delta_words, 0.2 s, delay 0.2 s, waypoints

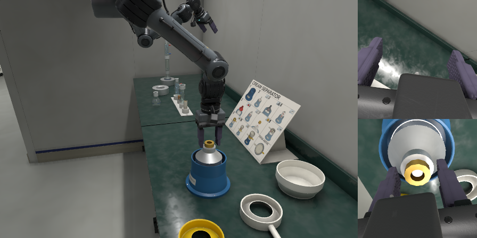R 105 454 801, 1 100 -1, 98 0 20, 54. L 197 141 1705, 54 75 37, 58 -2 -81, 94. Base. Camera 642, -1 41 91, 100 2 0

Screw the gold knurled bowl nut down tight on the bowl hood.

R left 1 up 1 tipaway 0 close 8 L tipaway 0 B500500500
